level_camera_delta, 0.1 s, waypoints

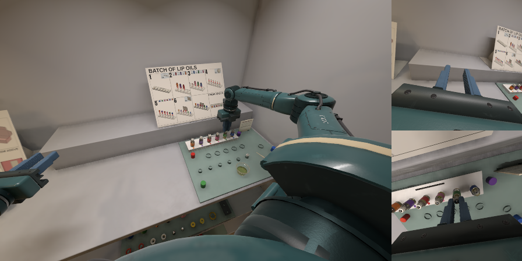R 171 442 584, 0 100 0, 94 0 33, 12. L -435 292 251, -12 14 98, 99 0 13, 32. Base. Head -37 38. Camera 536, 0 61 79, 100 0 0

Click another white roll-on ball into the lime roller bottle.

R500506500500500500496 L500500500500499499500 B500500500 E501500
